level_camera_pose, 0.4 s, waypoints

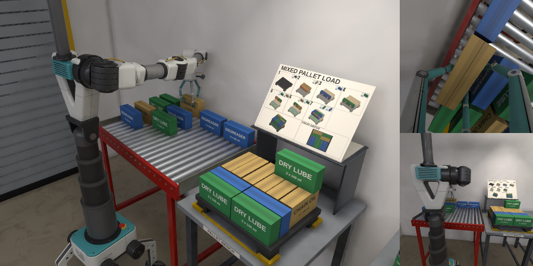R -58 730 1830, 1 100 1, -76 2 -65, 77, tips 0 -42 204, 41 22 199, -41 22 200. Base. Camera 1674, 0 46 89, 100 0 0
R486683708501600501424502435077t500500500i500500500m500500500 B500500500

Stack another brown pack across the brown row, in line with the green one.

R485663707501600501424502435062t500510499i497494500m503492499
